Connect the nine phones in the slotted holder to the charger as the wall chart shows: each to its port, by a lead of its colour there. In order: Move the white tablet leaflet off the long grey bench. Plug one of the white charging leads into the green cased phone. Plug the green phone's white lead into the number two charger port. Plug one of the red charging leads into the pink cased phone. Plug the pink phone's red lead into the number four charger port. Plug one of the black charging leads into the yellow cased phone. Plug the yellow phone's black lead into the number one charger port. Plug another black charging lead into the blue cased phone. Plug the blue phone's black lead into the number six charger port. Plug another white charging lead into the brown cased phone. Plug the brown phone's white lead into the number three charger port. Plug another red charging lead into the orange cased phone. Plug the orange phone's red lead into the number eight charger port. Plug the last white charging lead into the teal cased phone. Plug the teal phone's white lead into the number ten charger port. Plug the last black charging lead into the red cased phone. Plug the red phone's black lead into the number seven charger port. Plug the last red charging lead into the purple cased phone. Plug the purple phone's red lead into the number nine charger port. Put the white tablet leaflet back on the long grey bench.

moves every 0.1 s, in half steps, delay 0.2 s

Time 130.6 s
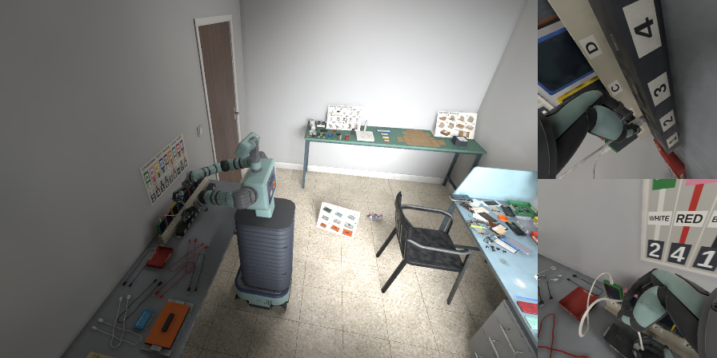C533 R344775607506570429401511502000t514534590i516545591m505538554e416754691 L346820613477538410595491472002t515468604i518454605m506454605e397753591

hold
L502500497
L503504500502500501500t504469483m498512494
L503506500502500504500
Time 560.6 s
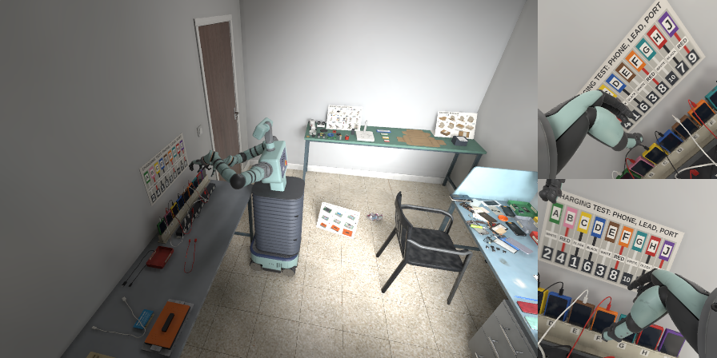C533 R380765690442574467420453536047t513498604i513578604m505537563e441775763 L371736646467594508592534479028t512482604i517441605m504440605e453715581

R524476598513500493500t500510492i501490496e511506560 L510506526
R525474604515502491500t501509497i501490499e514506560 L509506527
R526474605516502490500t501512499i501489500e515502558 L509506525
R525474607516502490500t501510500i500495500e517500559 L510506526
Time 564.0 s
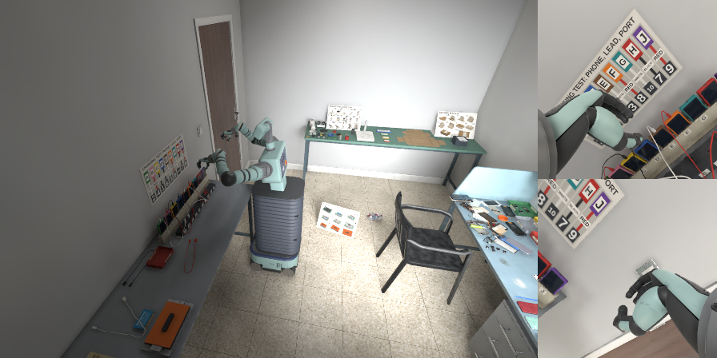C533 R402742779465593511408464513008t514525590i515554591m505537563e468752824 L378745669467594508592534479028t512482604i517441605m504440605e438717589

R503504500501498498500e553394527
R507508523497502498500e567402522
R510508539491508498500e573418517
R515506545487510500500e571436513 Le499496504
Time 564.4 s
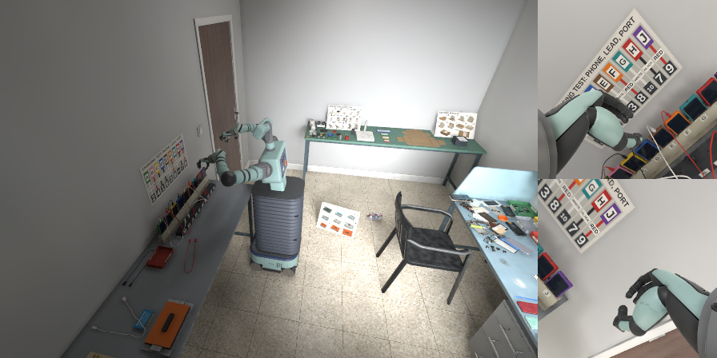C533 R402743776465593515407464509008t514525590i515554591m505537563e479729829 L378745669467594508592534479028t512482604i517441605m504440605e438717589

R515504542486510499500e562456509
R512500533488508498500e545470505
R506500518494504501500
R503498505
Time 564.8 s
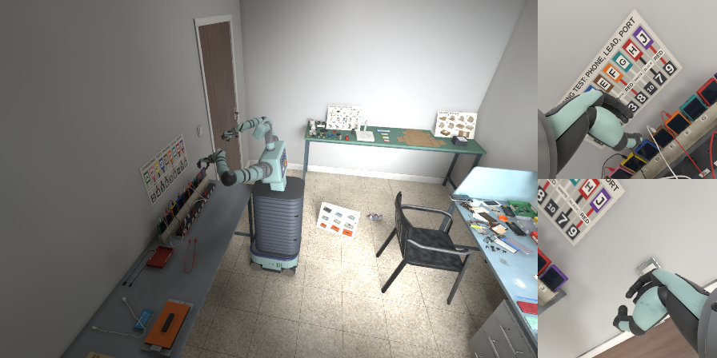C533 R404745785467594509408466519008t514525590i515554591m505537563e492718831 L378745669467594508592534479028t512482604i517441605m504440605e438716589

hold
hold
hold
hold
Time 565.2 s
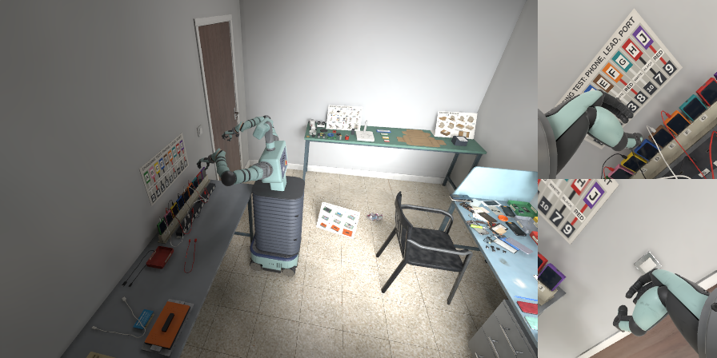C533 R405745786466594508408466521008t514525590i515554591m505537563e493718831 L378745669467594508592534479028t512482604i517441605m504440605e438716589

B500503500
B500507500
B500511500
R501496493500500500500 B500516500
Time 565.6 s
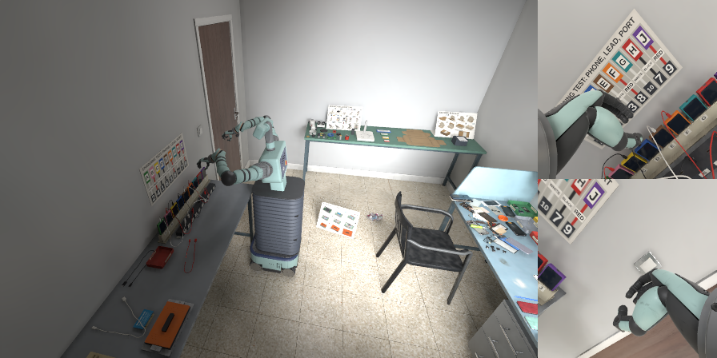C533 R405745785466594508408466521008t514525590i515554591m505537563e493717830 L378745668467594508592534479028t512482604i517441605m504440605e438716588

B501520500
B501524500
B500528500
B500532500
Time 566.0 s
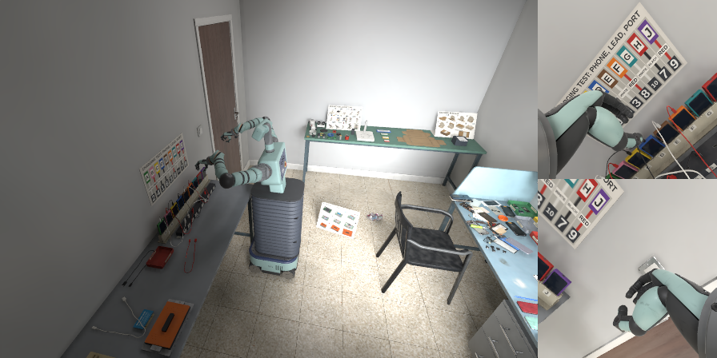C533 R402745777466594508408466521008t514525590i515554591m505537563e491718822 L376745660467594508592534479028t512482604i517441605m504440605e436716580

B501536500
B501540500
B501544501
B501547501
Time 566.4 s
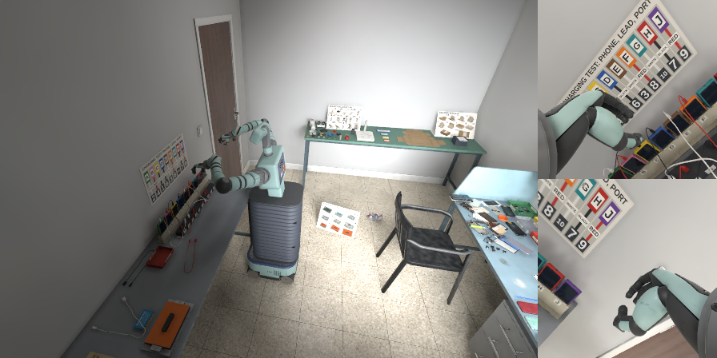C533 R399745762466594507408466521008t514525590i515554591m505537563e487718806 L372745645467594508592534479028t512482604i517441605m504440605e432716564

B501550500
B501554500
B501557500
B501559500
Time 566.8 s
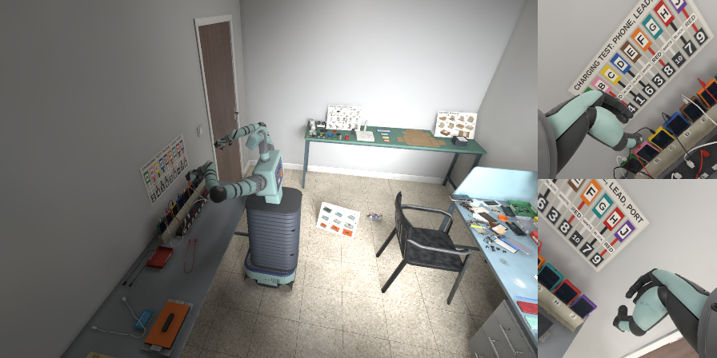C533 R393745740466594507408466521008t514525590i515554591m505537563e482718785 L367745623467594508592534479028t512482604i517441605m504440605e427716543

B501561501
B501564501
B501566500
B502568500
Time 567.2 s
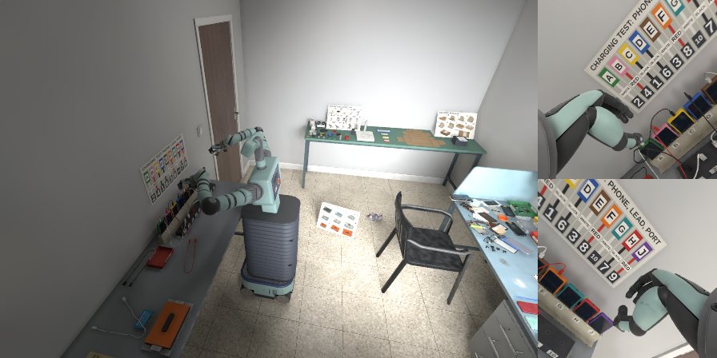C533 R387745713466594507408466521008t514525590i515554591m505537563e475718758 L360745596467594508592534479028t512482604i517441605m504440605e421716516

B502570500
B501571501
B501572501
B502573500
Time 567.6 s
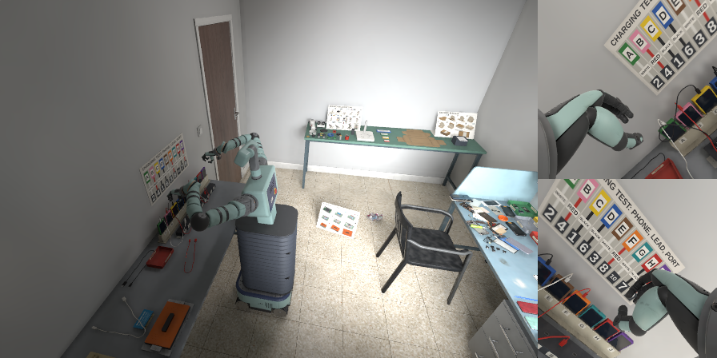C533 R379745683467594507408466520008t514525590i515554591m505537563e468718728 L353745565467594508592534479028t512482604i517441605m504440605e414716486

B502573500
B501574500
B501574500
B501574501
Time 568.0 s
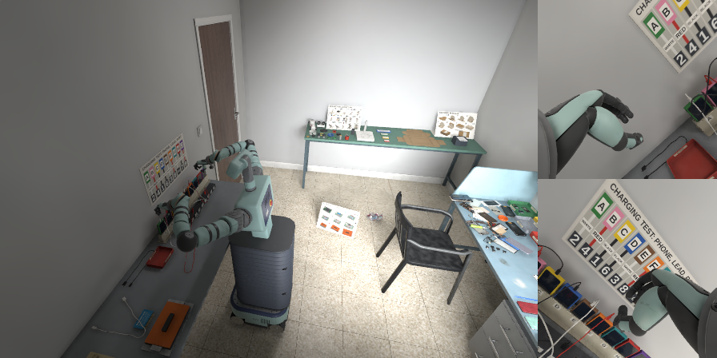C533 R371745651467594507408466520008t514525590i515554591m505537563e460718696 L345745534467594508592534479028t512482604i517441605m504440605e406716454

B501573501
B502572500
B502572500
B501571501
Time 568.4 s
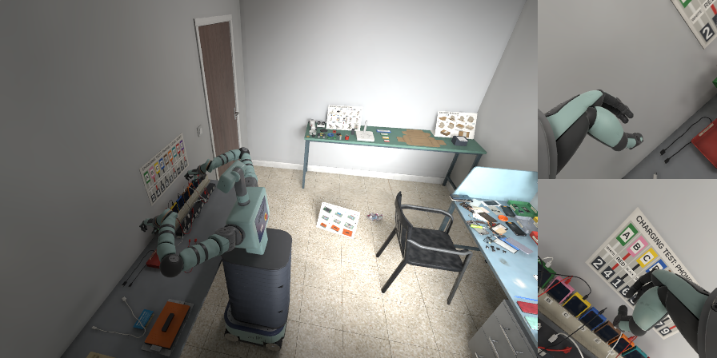C533 R364745618466594508408466520008t514525590i515554591m505537563e452718664 L338745501467594508592534480028t512482604i517441605m504440605e399716422

B501569501
B501567500
B501566500
B501563500
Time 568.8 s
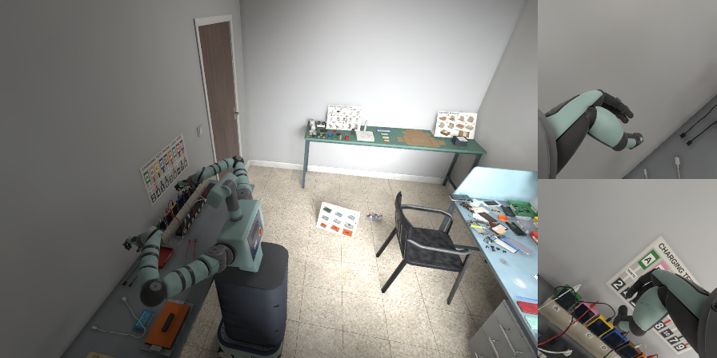C533 R357745588466594508408466520008t514525590i515554591m505537563e445718634 L331745471467594508592534480028t512482604i517441605m504440605e392716392

B502561500
B502559501
B501556501
B501552500
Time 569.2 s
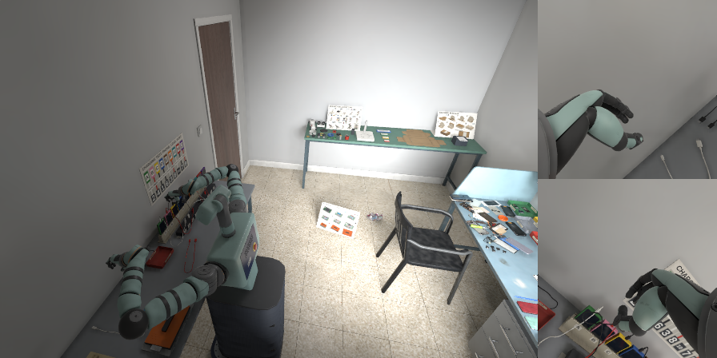C533 R350745561466594507408466520008t514525590i515554591m505537563e438718607 L324745444467594508592534480028t512482604i517441605m504440605e385716365

B501549500
B501546500
B501543500
B500539500
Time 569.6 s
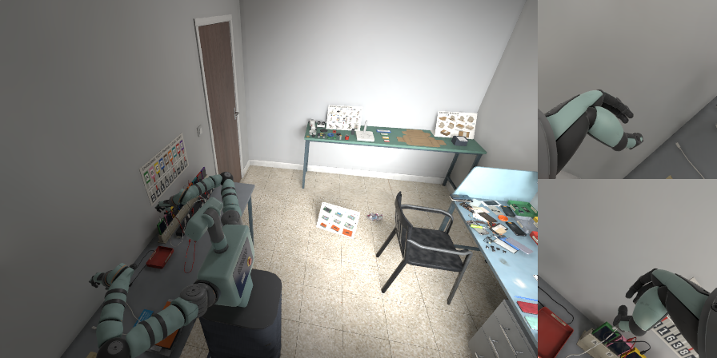C533 R345745539466594508408466520008t514525590i515554591m505537563e433718586 L319745422467594508592534480028t512482604i517441605m504440605e380716343

B500535500
B501531500
R503498505 B501528500
B500523500
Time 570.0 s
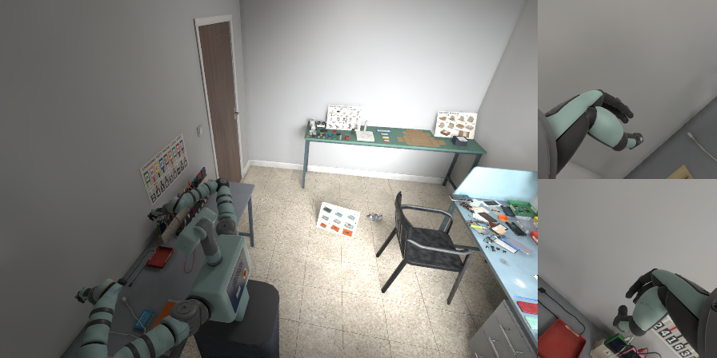C533 R341745523466594508408466520008t514525590i515554591m505537563e430718570 L316745406467594508592534480028t512482604i517441605m504440605e377716328

B500519500
B500515501
B500510500
B500506500
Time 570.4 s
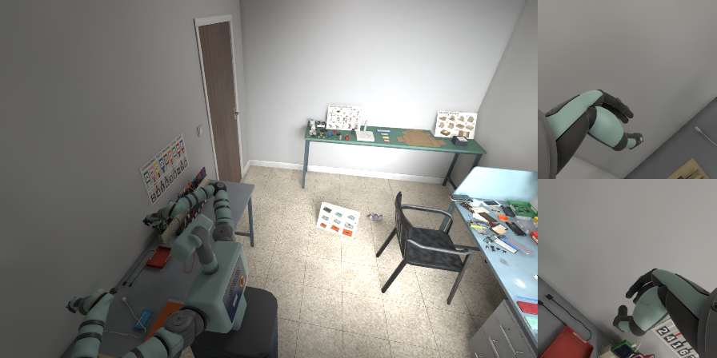C533 R339745515466594507408466520008t514525590i515554591m505537563e428718561 L314745398467594508592534480028t512482604i517441605m504440605e375716319

hold
hold
R500508487500496497500
R495522468501492496500
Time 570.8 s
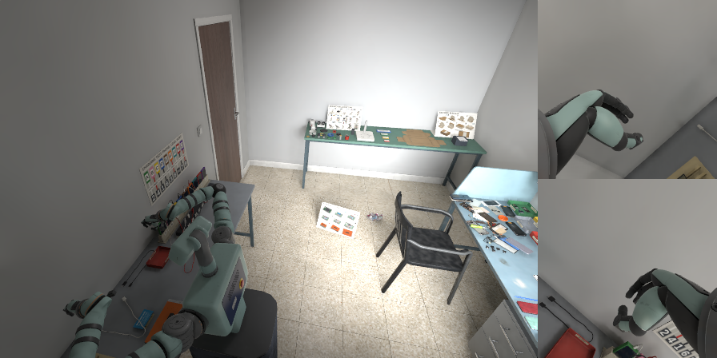C533 R339745513466594507408466520008t514525590i515554591m505537563e427718560 L313745396467594508592534480028t512482604i517441605m504440605e375716317

R488538444502486494500
R482550427502482491500
R480558415500480490500
R480564410500478487500
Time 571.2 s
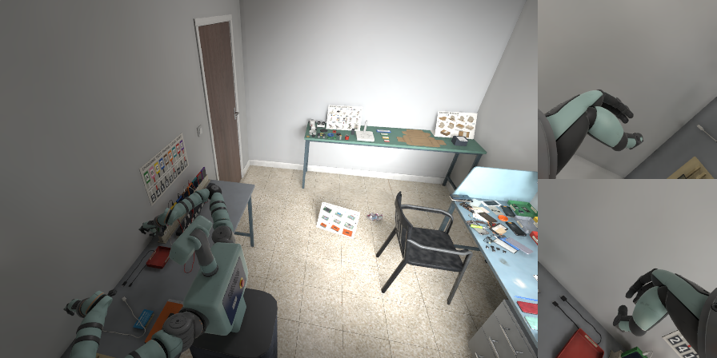C533 R336754503471596505405470510008t514525590i515554591m505537563e416721558 L313745397467594508592534480028t512482604i517441605m504440605e375716318

R479566407500476487500
R479564407502476488500
R481566408502476488500
R480570410500476490500
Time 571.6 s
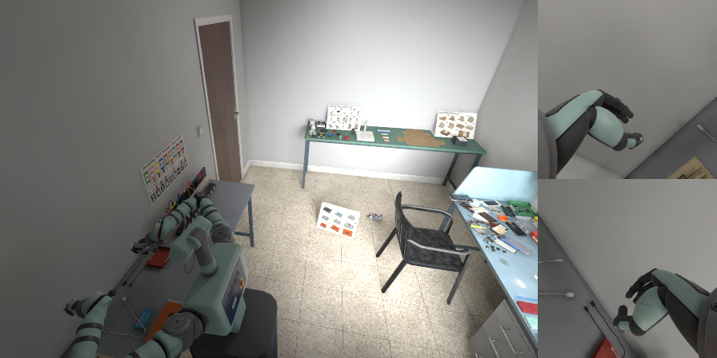C533 R331769482480598502402480493008t514525590i515554591m505537563e398729549 L313745397467594508592534480028t512482604i517441605m504440605e375716318

R480576415500476490500e441546446
R480582425500478490500
R480590435500480490500
R481596444499482492500
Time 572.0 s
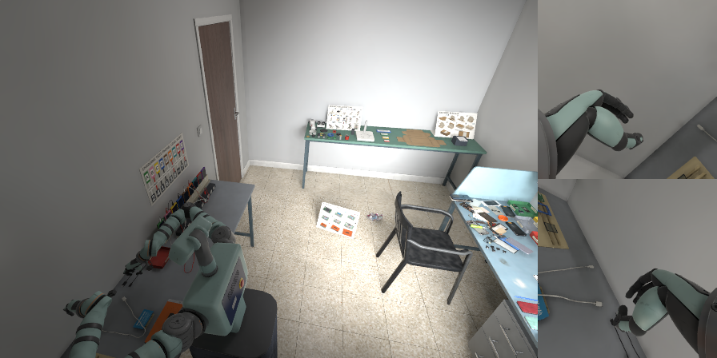C533 R326786463489599500404489476008t514525590i515554591m505537563e384739537 L313745396467594508592534480028t512482604i517441605m504440605e375716318

R482602455501484493500
R483606464501484493500
R484598469499484494500
R487586474498488496500
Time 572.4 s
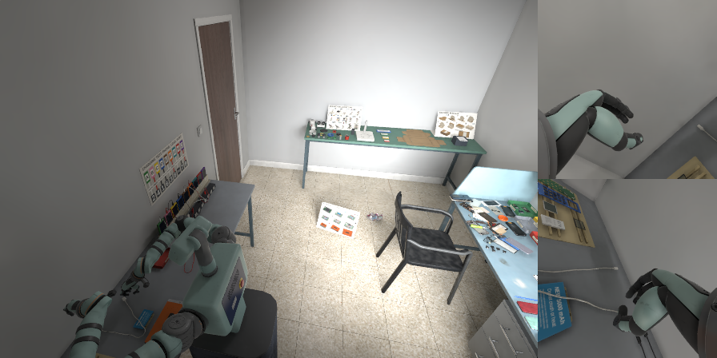C533 R321809452497600500407497463008t514525590i515554591m505537563e379754526 L313745396467594508592534480028t512482604i517441605m504440605e375716318

R491564483500492497500
R493542489501494498500
R498520496
hold
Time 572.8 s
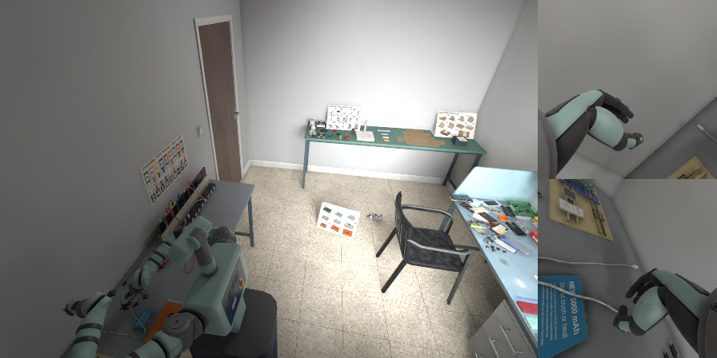C533 R319824448500600501410500457008t514525590i515554591m505537563e378762521 L313745396467594508592534480028t512482604i517441605m504440605e375716317

R502498501499500502500
hold
R503498500500498500500t500501500i500499500
R505502497500490500500t500502499i500498499m500500499
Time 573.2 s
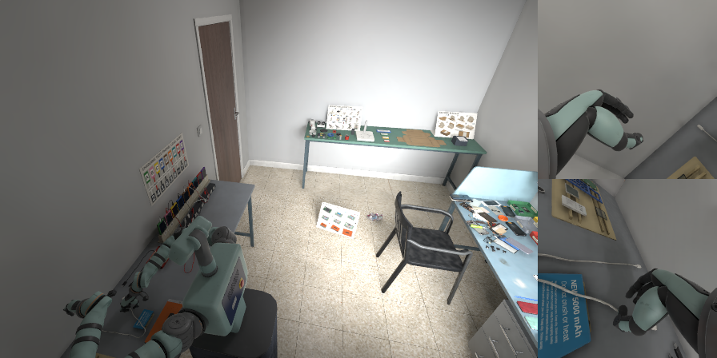C533 R319826447500600500410500456008t514525590i515554591m505537563e378764519 L313745396467594508592534480028t512482604i517441605m504440605e375716317

R509508492499480502500t500501500i500499500m500500499e498496499
R512512489499472502500t500501500i500498500
R513514487500468500500t500503499i500497499m500500498
R513516490500466500500t500500501i500501500m500500501
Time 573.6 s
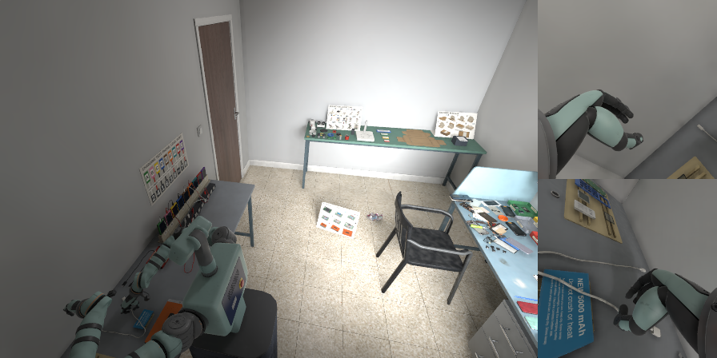C533 R320828445499600500417499444006t514526590i515552591m505537562e377763519 L313745396467594508592534480028t512482604i517441605m504440605e375716317

R512514492498470499500t500499500
R509514492498480499500i500502501
R508516493500488500500
R505516497
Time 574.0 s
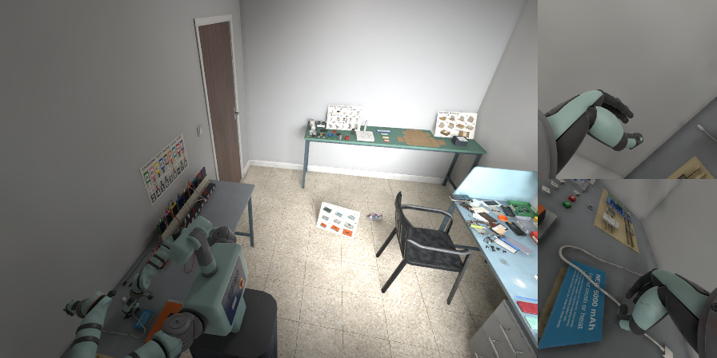C533 R322832443500600500431500428006t514526590i515553591m505536562e377763517 L313745396467594508592534480028t512482604i517441605m504440605e375716317

R503516500
R503510502
R504502501
hold
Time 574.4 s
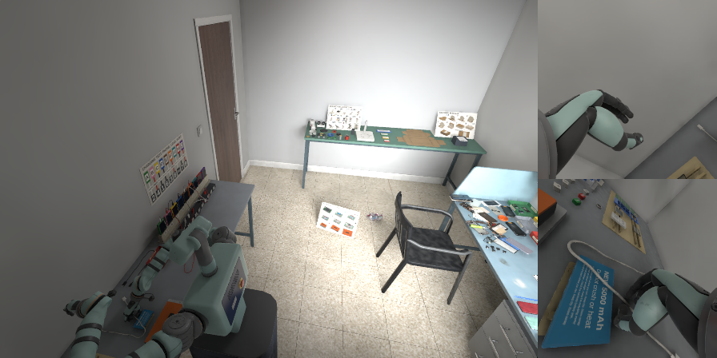C533 R322836442500600500433500426007t514526590i515553592m505537563e377765516 L313745396467594508592534480028t512482604i517441605m504440605e375716317

hold
Rt500503500i500497500
Rt500505500i500495500
Ri500495500
Ri500495500
Rt500502500i501495500
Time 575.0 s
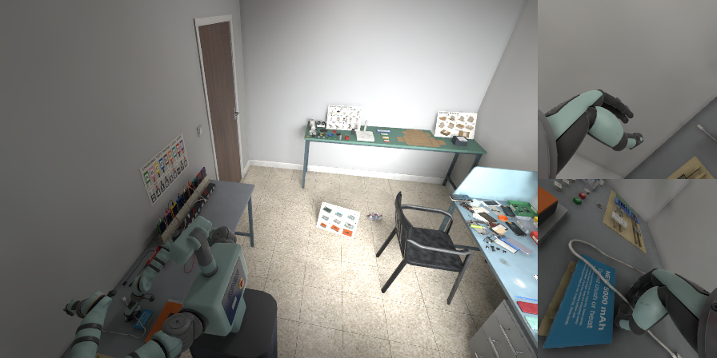C533 R322836442500600500432500426002t514529590i515550592m505537563e377765516 L313745396467594508592534480028t512482604i517441605m504440605e375716317

Rt500502500i501495499
Rt500503500i501495499
Rt500504500i500495499
hold
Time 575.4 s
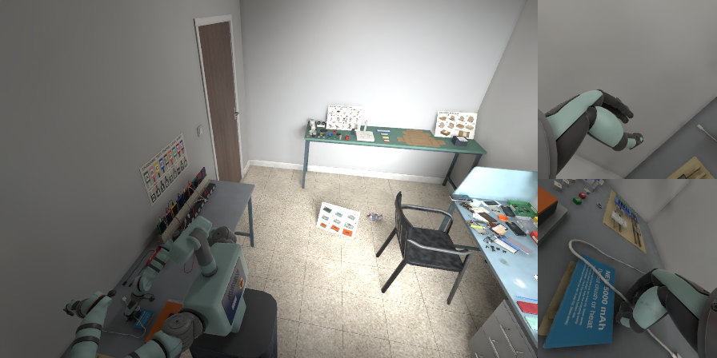C533 R322836442500600500432500426000t514531590i516545592m505537563e377765516 L313745396467594508592534480028t512482604i517441605m504440605e375716317

Rt500501499i500498499
Rt501504498i501495497m500500498
Rt501505497m500500497
Ri501495497
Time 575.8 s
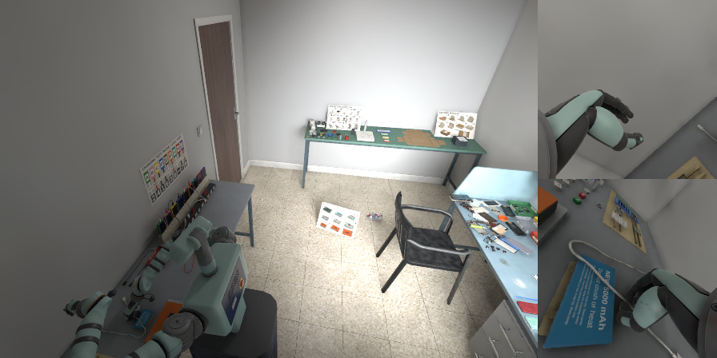C533 R322836442500600500432500426000t514532591i516544593m505537562e377765516 L313745396467594508592534480028t512482604i517441605m504440605e375716317

Rm500500497
hold
Rm500500497
hold
Rm500500497
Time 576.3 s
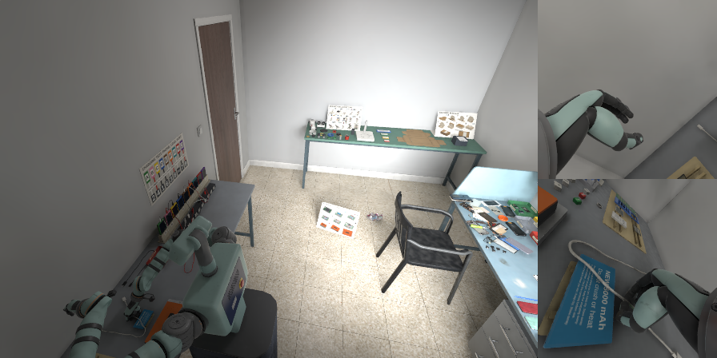C533 R322836442500600500432500426000t515532591i516543592m505537557e377765516 L313745396467594508592534480028t512482604i517441605m504440605e375716317

hold
R502496501m500501498
R502488501
R502478501
R500472503
R497466500499504502500
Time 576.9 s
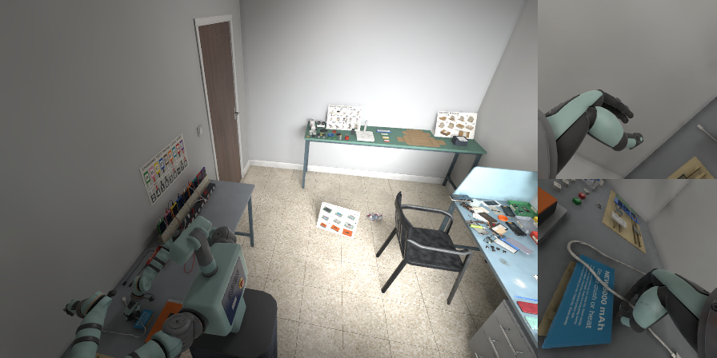C533 R322835442500600500432500426000t515532591i516543592m506538554e377764517 L313745396467594508592534480028t512482604i517441605m504440605e375716317

R490448500496508502500
R484428500493510502500
R476408499492514504500
R467392497491518505500
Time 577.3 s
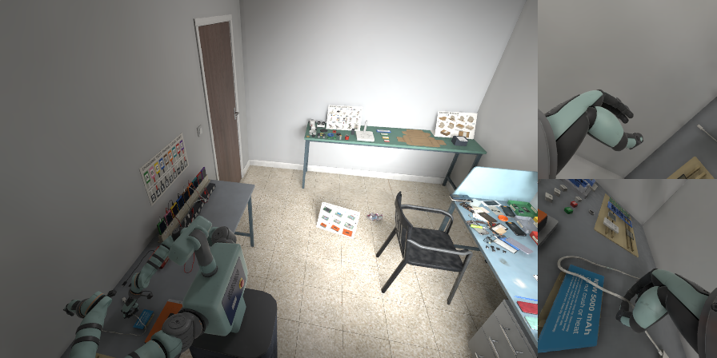C533 R320826442499600498429498429000t515532591i516543592m506538554e376759519 L313745396467594508592534480028t512482604i517441605m504440605e375716317

R460392496485528509500
R455398495480540512500
R451398497477544513500e494472495
R447394496477546513500
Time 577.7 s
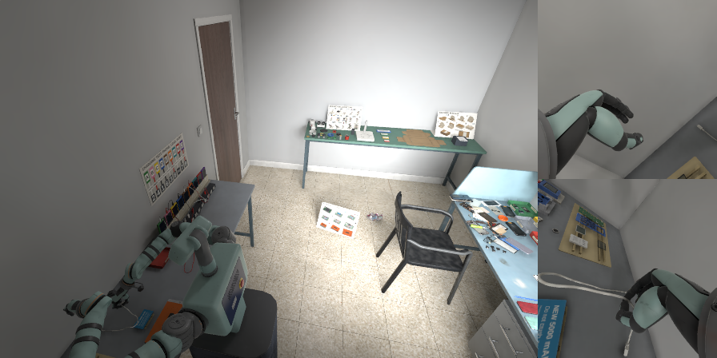C533 R312803441492599489418488444000t515532591i516543592m506538554e375750520 L313745396467594508592534480028t512482604i517441605m504440605e375716317

R441394494477544513500
R437398493477542513500
R435400492479542514500
R432402492480540512500
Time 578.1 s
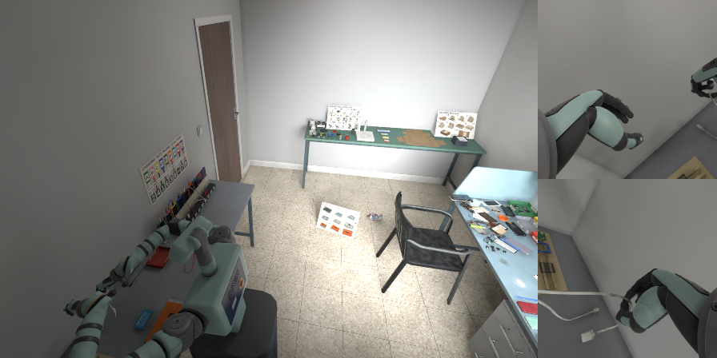C533 R298780439478595477406473478000t515532591i516543592m506538554e372744515 L313745396467594508592534480028t512482604i517441605m504440605e375716317

R431404491480538512500
R432408489482538513500e484462426
R447414493486530512500
R464422497489522507500
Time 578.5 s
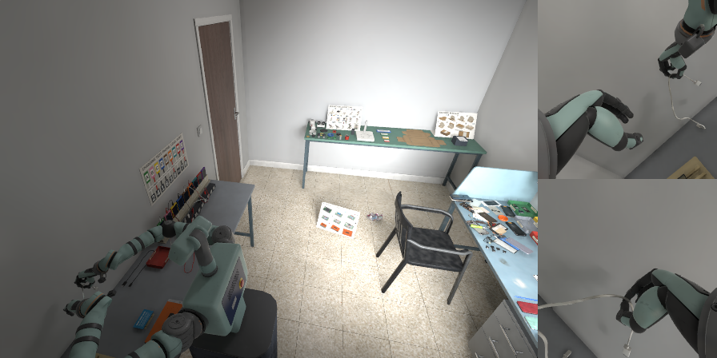C533 R282759437462588472407464511000t515532590i516543592m506538554e368736501 L313745396467594508592534480028t512482604i517441605m504440605e375716318

R483426499495512503500
R500426500
R508420503
R510412503500500503500
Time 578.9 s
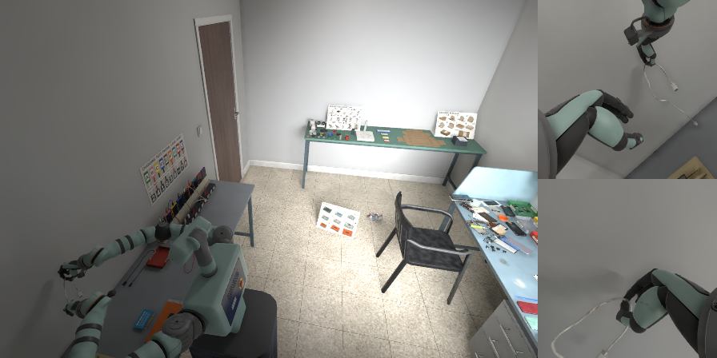C533 R274742436455585472411462526000t515532590i516543592m506538554e368728493 L313745396467594508592534480028t512482604i517441605m504440605e375716318

R514396501
R517382501e515434466
R520376501e520426455
R523374503
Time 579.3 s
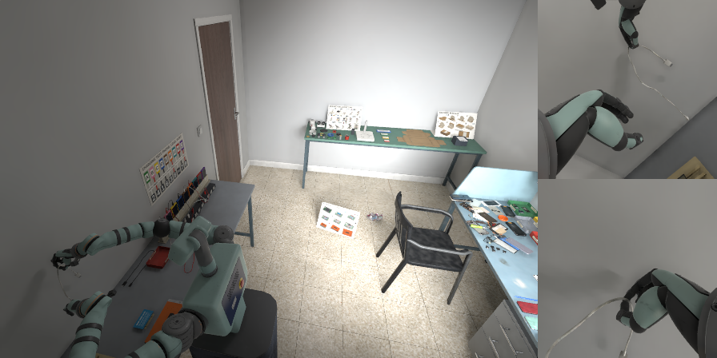C533 R276721436455585472412461526000t515532590i516543592m506538554e370717489 L313745396467594508592534480028t512482604i517441605m504440605e375716318

R526384506
R527398504
R530422504
R532448505
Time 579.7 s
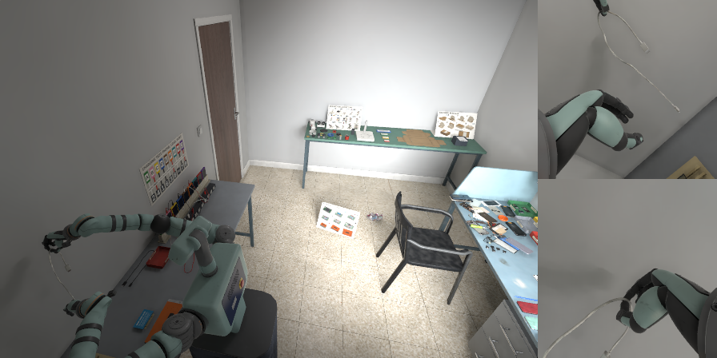C533 R280695436455585472411461526000t515532590i516543592m506538554e377702477 L313745396467594508592534480028t512482604i517441605m504440605e375716318

R529472505
R529490505
R526498506
R523498506
